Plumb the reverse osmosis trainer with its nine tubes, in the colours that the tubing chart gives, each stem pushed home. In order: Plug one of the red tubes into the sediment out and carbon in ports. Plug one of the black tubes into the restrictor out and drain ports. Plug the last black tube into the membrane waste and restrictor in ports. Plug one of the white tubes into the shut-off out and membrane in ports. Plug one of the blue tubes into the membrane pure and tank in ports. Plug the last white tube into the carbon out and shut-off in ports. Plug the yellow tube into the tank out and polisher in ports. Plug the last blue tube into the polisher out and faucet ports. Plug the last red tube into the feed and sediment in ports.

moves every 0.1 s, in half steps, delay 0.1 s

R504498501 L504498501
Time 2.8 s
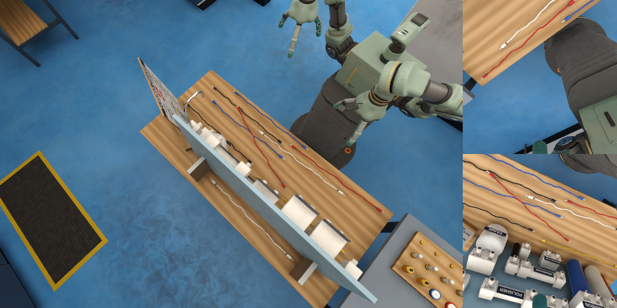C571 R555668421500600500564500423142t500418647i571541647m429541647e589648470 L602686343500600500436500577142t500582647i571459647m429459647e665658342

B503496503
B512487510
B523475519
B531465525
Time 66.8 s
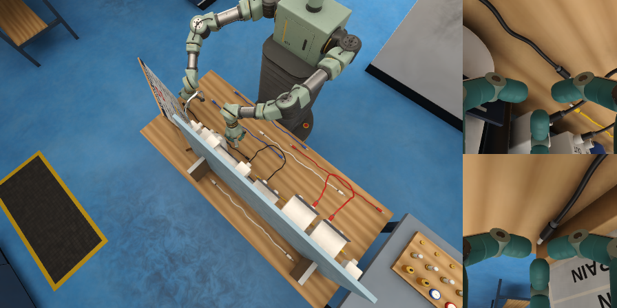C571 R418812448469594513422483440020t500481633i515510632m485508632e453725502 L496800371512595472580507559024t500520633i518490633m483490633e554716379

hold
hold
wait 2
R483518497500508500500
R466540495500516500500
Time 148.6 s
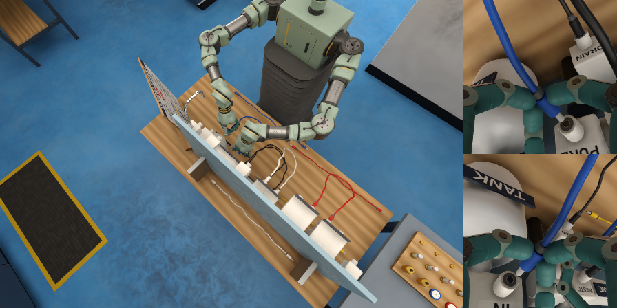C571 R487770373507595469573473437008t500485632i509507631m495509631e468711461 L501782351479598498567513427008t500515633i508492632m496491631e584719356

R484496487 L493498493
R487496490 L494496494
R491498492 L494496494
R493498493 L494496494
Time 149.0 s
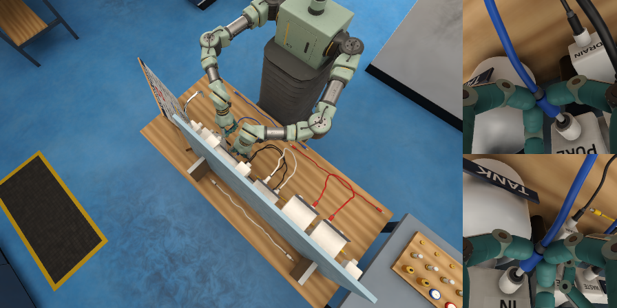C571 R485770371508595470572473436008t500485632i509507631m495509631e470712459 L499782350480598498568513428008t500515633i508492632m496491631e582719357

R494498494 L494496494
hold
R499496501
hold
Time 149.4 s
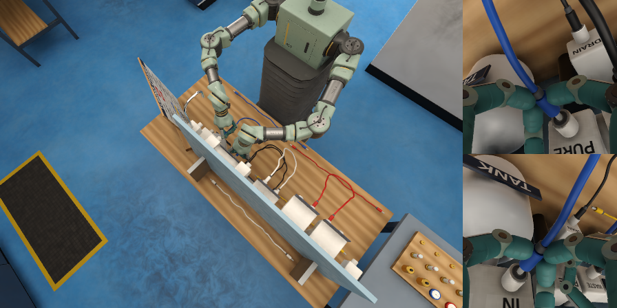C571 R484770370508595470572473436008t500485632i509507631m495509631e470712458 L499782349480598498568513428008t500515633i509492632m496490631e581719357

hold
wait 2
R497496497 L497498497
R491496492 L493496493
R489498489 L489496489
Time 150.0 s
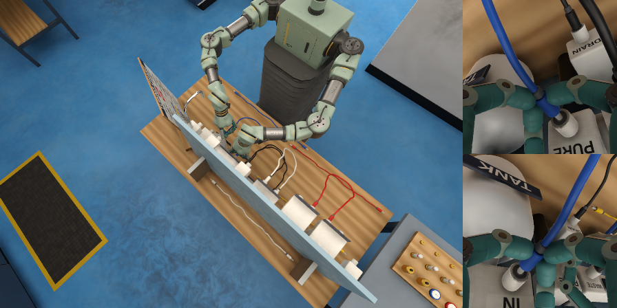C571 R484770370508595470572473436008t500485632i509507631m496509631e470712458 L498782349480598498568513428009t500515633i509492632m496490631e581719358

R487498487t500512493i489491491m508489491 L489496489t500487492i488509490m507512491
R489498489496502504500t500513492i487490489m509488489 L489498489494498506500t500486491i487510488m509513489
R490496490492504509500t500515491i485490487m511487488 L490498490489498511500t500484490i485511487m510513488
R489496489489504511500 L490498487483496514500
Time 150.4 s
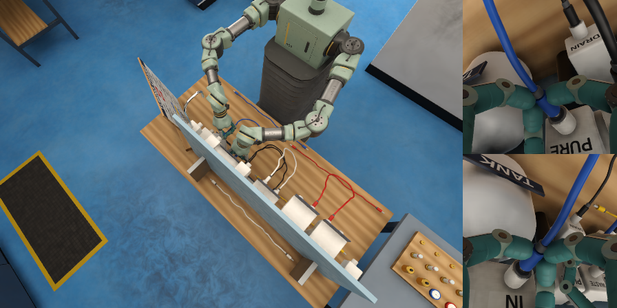C571 R482771369507595469572473436008t500485632i509507631m496509631e471713457 L497782348479598497568513428008t500515633i509492632m497491631e580720358

R487496487487504513500 L490496487483496514500
R486498489493502507500i485490487 L488496486490498510500
R489498492500500500500 L490496487497500503500
R491496494 L491496492501502499500
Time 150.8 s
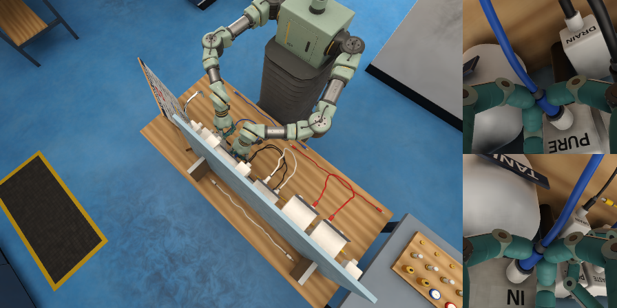C571 R481770368502594465572474436008t500485632i509507631m497509631e471713458 L496782347473596490568512428008t500514633i510492632m498490631e582721357

L494496494
R496496499 L499496499
R500496503 L501496501500500500500
L503496503
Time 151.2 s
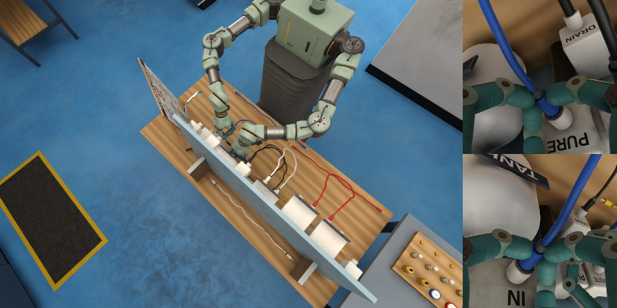C571 R481770368503594466572474435008t500485632i509507631m497509631e471713458 L496782347474596491568512428008t500514633i509492632m497490631e582721357

R500496503
R500496503
hold
hold
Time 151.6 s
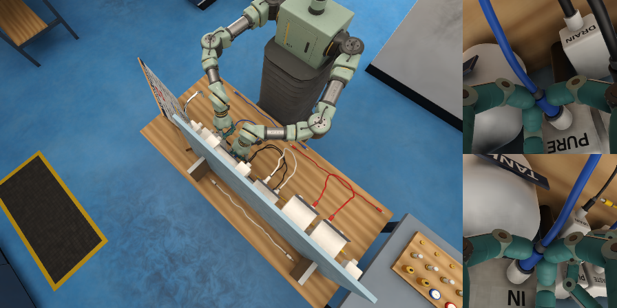C571 R481770368503594466572474435008t500485632i509507631m497509631e470712458 L496782347474596491568512428008t500514633i509492632m497490631e582720357

L499494501503498497500
L497494500506496494500
L494494497506496494500
L493494496
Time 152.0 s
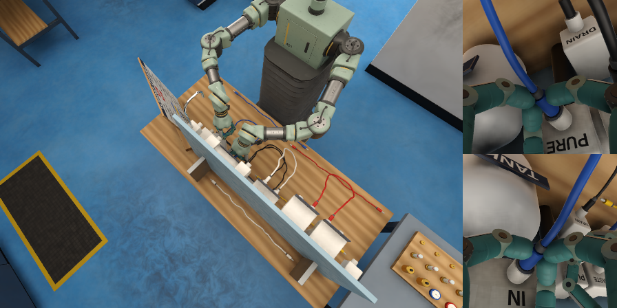C571 R481770368503594466572474435008t500485632i509507631m497509631e470712458 L496782347476597493570512429008t500514633i509492632m497490631e581720358

L490494493
Rt500512493i489492491m506489492 L490494490
hold
Rt500513493i488491490m507489491 L491494492
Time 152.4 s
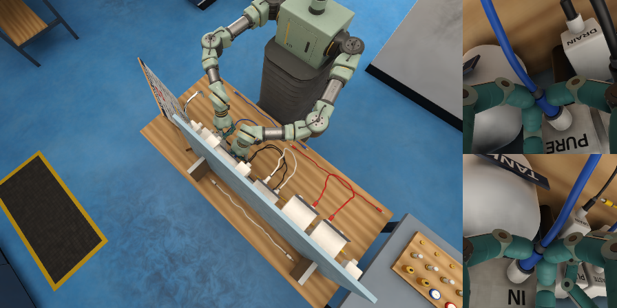C571 R481770368503594466572474435008t500485633i509507632m497509631e470712458 L496782347477597494570512430009t500514633i510492632m498490631e579720358

Rt500515491i486490488m509488488 L496494496
Rt500516490i485489486m511487487 L500494500
hold
Rt500512493i489492491m507489491
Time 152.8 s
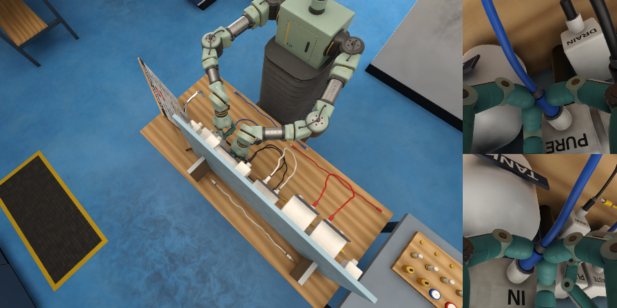C571 R482770368503594466572474435008t500485633i509507632m497509631e471712458 L496782347477597494570512430008t500514633i510492632m498490631e580720358

Rt500513492i488491489m508489490
Rt500515491i486490488m509488489
Rt500516490i485489486m511487487
hold
Rm511488487 Li484511486m510512487
Rt500511493i490492491m506491491 L499496501t500489493i489508490m506509491
R500496503t500502497i500498497m495497498 L500494503t500498497i499503497m495503498
R500490506t500496499i508502500m488501501 L501488504t500505500i507498500m488499501
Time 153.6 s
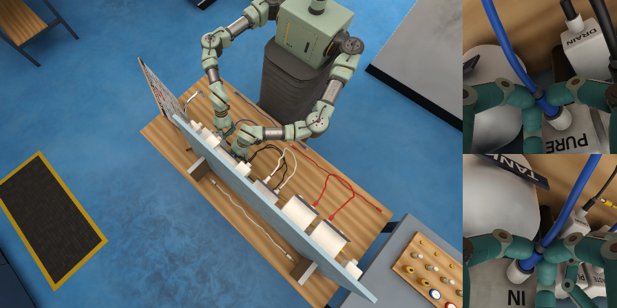C571 R482770368503594466572474435008t500485633i509507632m496509631e470712458 L496782347477597494570512430009t500515633i509492632m497490631e580720358

R502484510t500495500i509503501m486502502 L504480504t500506500i508498501m486498502
R505472518t500496500i510503502m487503502 L511470508t500505500i509497501m486499502
R509462528500502500500i505502501m493501501e487474516 L521460515500498500500i505498501m488499502
R519454546503510497500i501501500m498500500 L537450531503490500500t500501500i501500500m493500501
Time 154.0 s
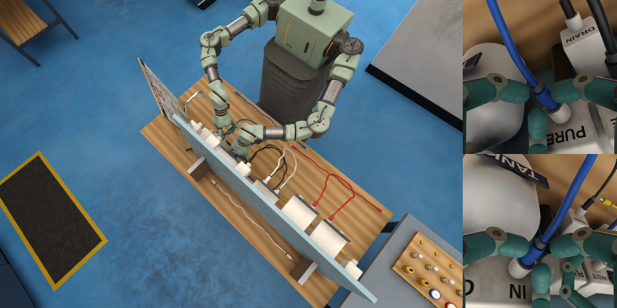C571 R482767370503594466572474435025t500480632i518510633m482511632e469710460 L497779347476597493570512430026t500521632i518490632m482489632e582718357

R524450565504520496500t500500501i499500500 L552444542504478499500t500499500m500501500
R528460575506532494500m501499500 L559452549506466497500m503501500
R527474576508540494500t500501500 L562464549507458496500
R524486573510546493500 L557476547508454494500m502500500
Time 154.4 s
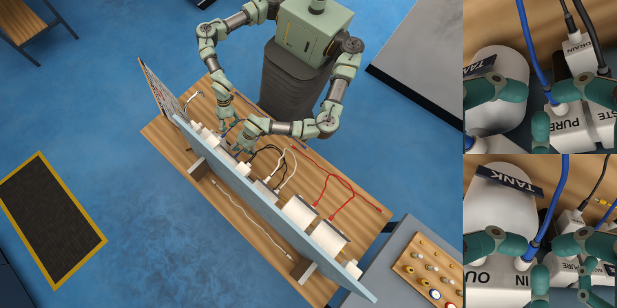C571 R486761380500595467561474425024t500480633i517510632m482510632e465702467 L505771354478597492580513441025t500520632i517490632m482490633e589711353

R521494570511548491500 L556484546508452494500
R519496572511548491500 L559486546508450494500
R519500575511548491500 L562486549507450496500
R522498580510548493500 L567484551507450496500
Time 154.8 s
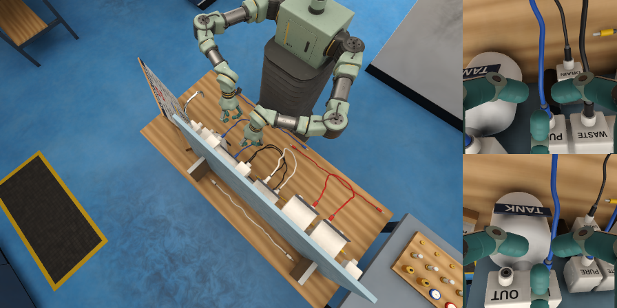C571 R489761391497596473539476411024t500480633i517510632m482510632e463696471 L514769361483598491593513465024t500520633i517490632m482490632e594705352

R524498585510550493500 L570484554507450496500
R525498589510550493500 L572484556510450496500
R525500589511550491500 L573484557510450496500
R524500587511548491500 L572486556510450496500
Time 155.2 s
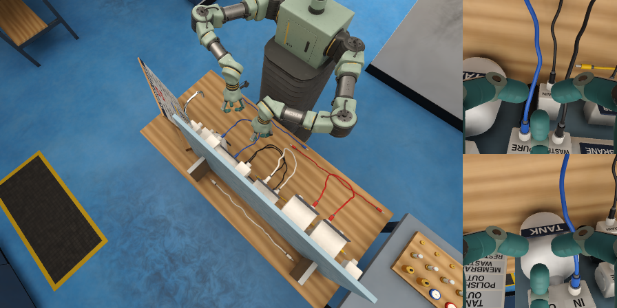C571 R492761404494598479512480403024t500480633i517510632m482510632e461690477 L525767369487599491599512491024t500520633i517490632m482490632e599699351

R522502586511548491500 L569486556508450494500
R522502586510548493500 L566488553508450494500
R522502583510548493500 L566490553508450494500
R522502583510548493500 L564490551508450494500
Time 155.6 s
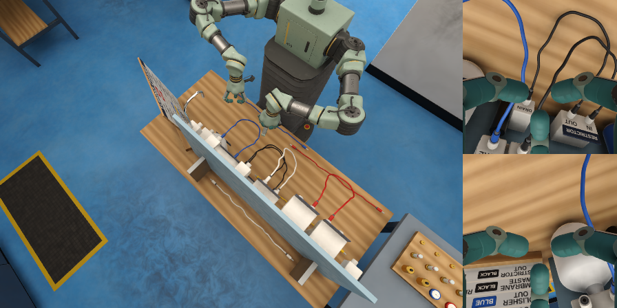C571 R496762417494599485486485402024t500480633i517510632m482510632e461685482 L536765377492599493598509519024t500520633i517490632m482490632e603693351

R522502583511550491500 L564490551508450494500
R522502586511550491500 L563490553508450494500
R522502586511550491500 L563490553507450496500
R522502586510548493500 L562490554507450496500
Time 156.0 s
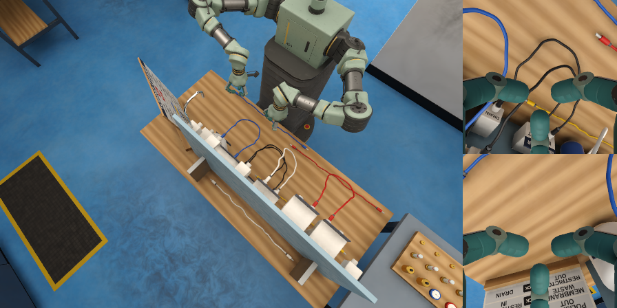C571 R499762430496600492460491409024t500480633i517510632m482510632e460680487 L546764385496600495589506545024t500520633i517490632m482490632e606688351

R524502585510548493500 L562490554507450496500
R522500583510548493500 L562492554508452494500
R521500576510546493500 L557492550507456496500
R516500555508534494500 L540494536506468497500
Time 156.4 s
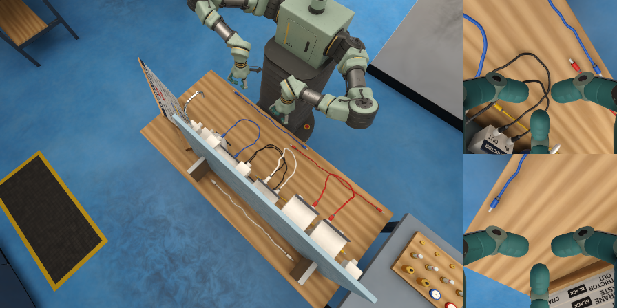C571 R503763443498600498437497422024t500480633i517510632m482510632e460676492 L556763393499600499575502567024t500520633i517490632m482490632e608683352

hold
R504498513 L510498510
R501498504
hold
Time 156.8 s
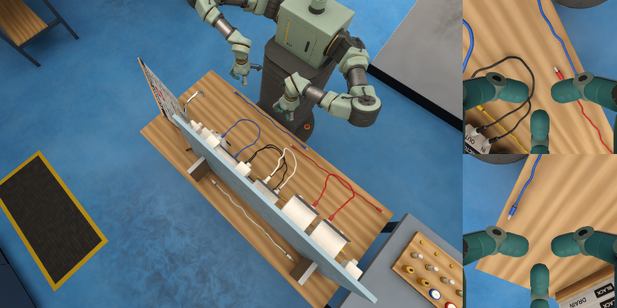C571 R504763447500600500431500428024t500480633i517510632m482510632e460676493 L558763395500600500569500572024t500520633i517490632m482490632e609682352

hold
hold
L501496501
hold
R503500503
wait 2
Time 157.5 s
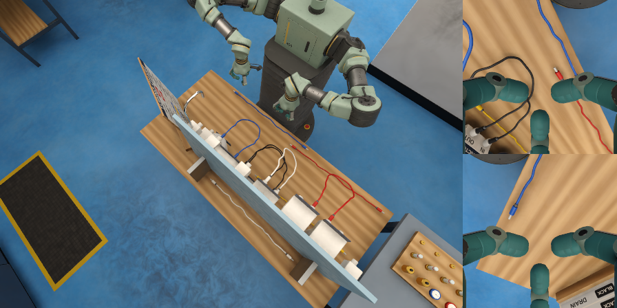C571 R504763447500600500431500428024t500480633i517510632m482510632e460676493 L558763395500600500569500572024t500520633i517490632m482490632e609682352

R501498501
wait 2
B499498500
B498492500
B496482500
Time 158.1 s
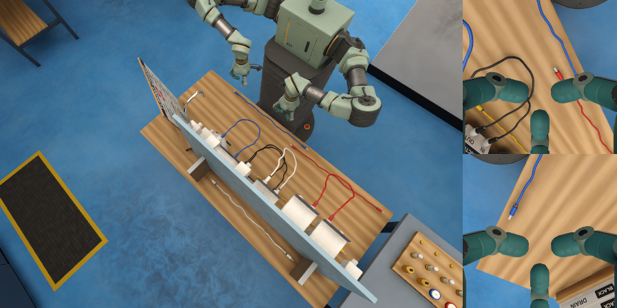C571 R504763447500600501431500428024t500480633i517510632m482510632e459676494 L558763395500600500569500572024t500520633i517490632m482490632e609682353

R499498507 B493472500
B490463500
B489455500
B487448500
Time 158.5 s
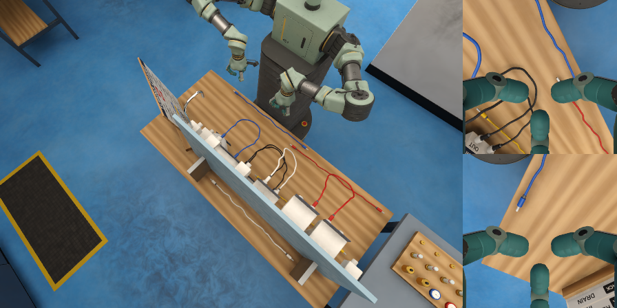C571 R497763459500600501431500428024t500480633i517510632m482510632e451676508 L551763407500600500569500572024t500520633i517490632m482490632e600681366

B485443500
B484438500
B484435501
B483433501
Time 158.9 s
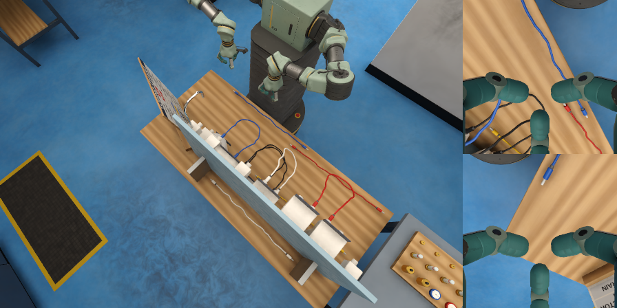C571 R484763480500600501431500428024t500480633i517510632m482510632e437675529 L538763428500600500569500572024t500520633i517490632m482490632e587682389

B483432500
B483433500
B484435500
B484439500
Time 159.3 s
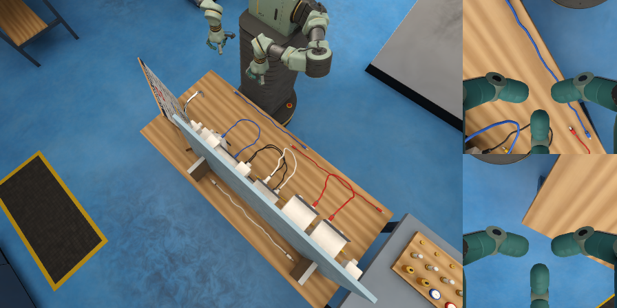C571 R467763505500600500431500428024t500480633i517510632m482510632e422676554 L522763454500600500569500572024t500520633i517490632m482490632e571682413

B486445500
B488451500
B490458500
B491466500
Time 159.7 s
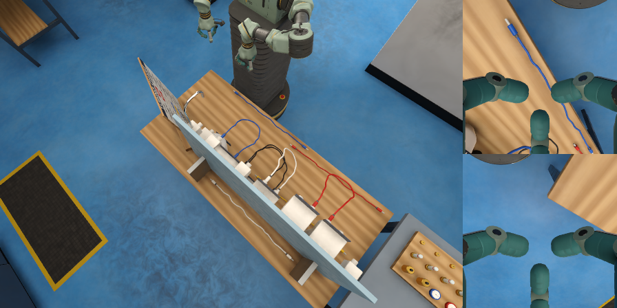C571 R455763526500600500431500428024t500480633i517510632m482510632e410676572 L509763474500600500569500572024t500520633i517490632m482490632e560682432

B493476500
B496485500
hold
B500497502
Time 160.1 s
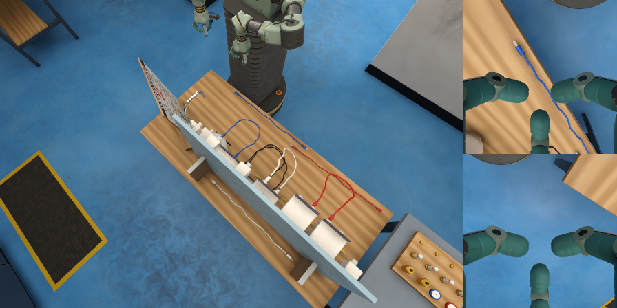C571 R450763534500600500431500428024t500480633i517510632m482510632e406675579 L504763482500600500569500572024t500520633i517490632m482490632e556682438

B500495505
B500490508
B500486511
B500481514
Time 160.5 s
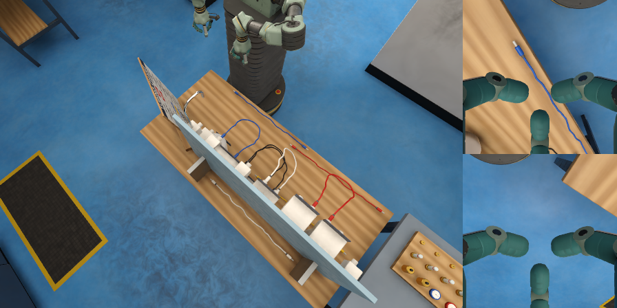C571 R449763533500600501432500426024t500480633i517510632m482510632e403676579 L505763482500600500568500574024t500520633i517490632m482490632e556682441

B501478517
B501474521
B501471524
B501467526
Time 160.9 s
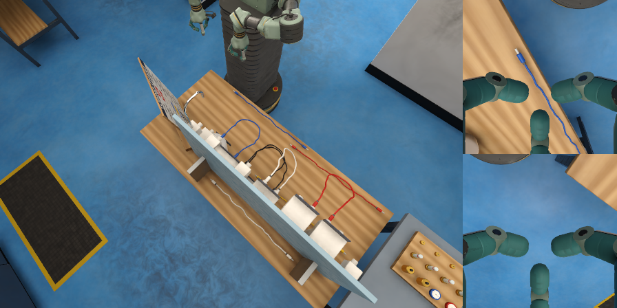C571 R443763536500600500436500423024t500480633i517510632m482510632e395676578 L501763488500600500564500577024t500520633i517490632m482490632e555682450

B501463529
B501459532
B501456534
B501453537
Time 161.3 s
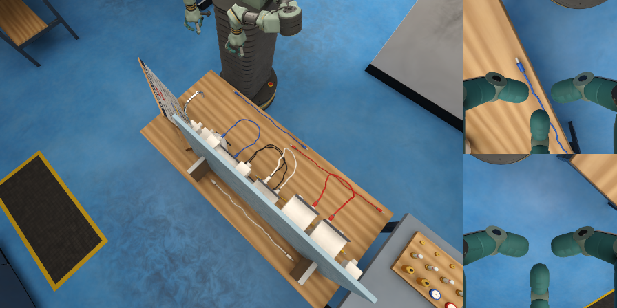C571 R435763538500600500443500418024t500480633i517510632m482510632e382676576 L497763496500600500556500583024t500520633i517490632m482490632e553682463

B502450540
B502447542
B502444543
B502442546
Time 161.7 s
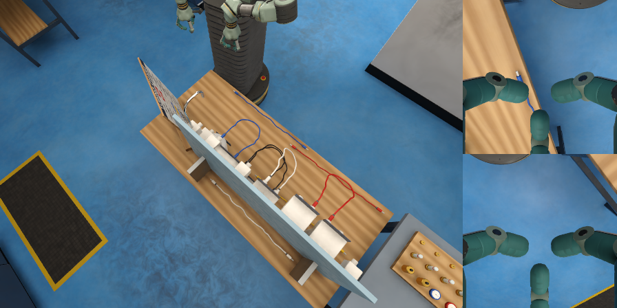C571 R423763540500600500454500411024t500480633i517510632m482510632e365676572 L489763505500600500546500589024t500520633i517490632m482490632e549682481

B503439548
B503437549
B503435551
B503433553
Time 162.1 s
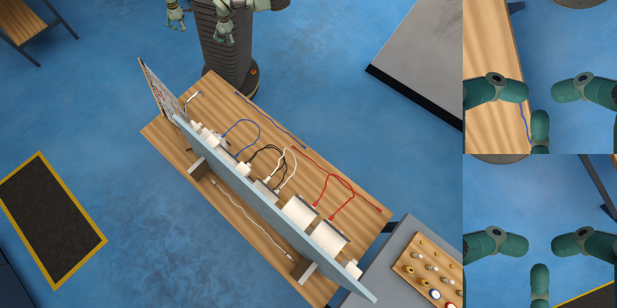C571 R408763541500600500467500406024t500480633i517510632m482510632e346676564 L479763516500600500533500594024t500520633i517490632m482490632e541682500

B503431554
B504430555
B504429556
B504428557
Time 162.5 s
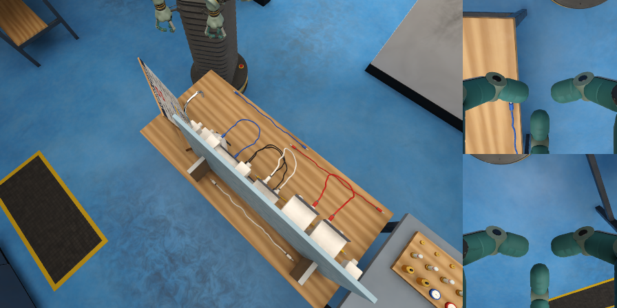C571 R391763540500600500482500402024t500480633i517510632m482510632e326676552 L465763526500600500518500598024t500520633i517490632m482490632e529682521

B504427557
B504427558
B504426558
B504426558
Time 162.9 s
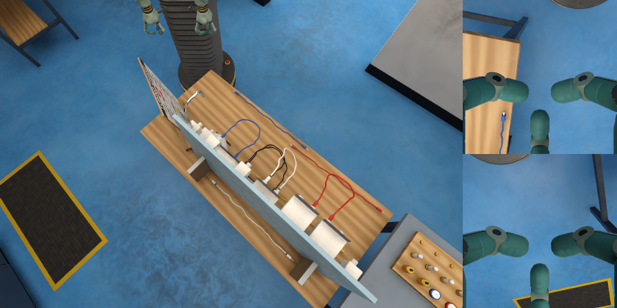C571 R374763535500600500499500400024t500480633i517510632m482510632e308676536 L449763534500600500501500600024t500520633i517490632m482490632e513682540

B504426558
B504427558
B504427558
B503428557
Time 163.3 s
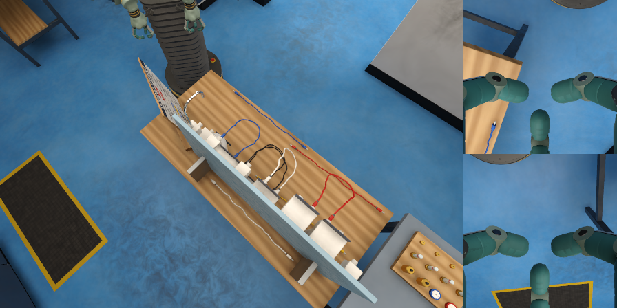C571 R358763527500600500516500401024t500480633i517510632m482510632e293676517 L432763540500600500484500599024t500520633i517490632m482490632e494682556

B503429556
B504430555
B504431554
B503433553
